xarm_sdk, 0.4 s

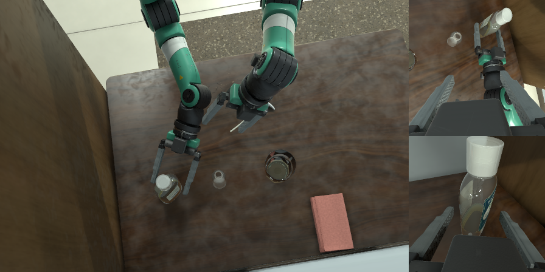R 583 -212 59, 78 -44 -45, -49 -87 0, 80. L 501 -50 239, 8 -44 -90, -26 -88 41, 80. Camera 829 -91 1245, -29 -1 -96, 16 99 -6
right.set_servo_cartesian([583.4, -212.4, 59.0, 179.7, -63.2, -29.1])
right.set_gripper_position(850)
left.set_servo_cartesian([500.8, -49.9, 238.5, 155.6, -10.5, -11.7])
left.set_gripper_position(849)

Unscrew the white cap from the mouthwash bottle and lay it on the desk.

right.set_servo_cartesian([598.5, -220.6, 53.9, 179.8, -62.9, -29.3])
left.set_servo_cartesian([500.7, -49.9, 238.4, 155.7, -10.2, -11.7])
left.set_gripper_position(850)
